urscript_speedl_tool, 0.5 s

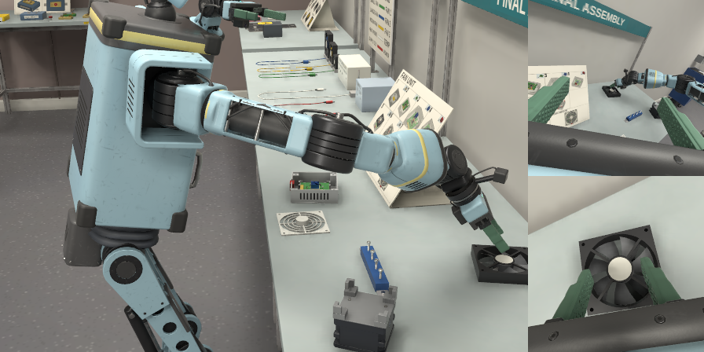R 488 681 1248, 61 79 -9, -15 1 -99, 60. L 3 296 1832, 75 7 -66, -65 -14 -75, 110. Base. Camera 756, -1 39 92, 100 2 0

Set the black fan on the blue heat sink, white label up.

speedl(in_tool([-0.012, 0.003, 0.055, -0.01, -0.01, 0.00]), a=5) # right
rq_move(117) # right
speedl(in_tool([0.000, 0.000, 0.000, 0.00, 0.00, 0.00]), a=5) # left
rq_move(0) # left
set_base([0.000, 0.000, 0.000])
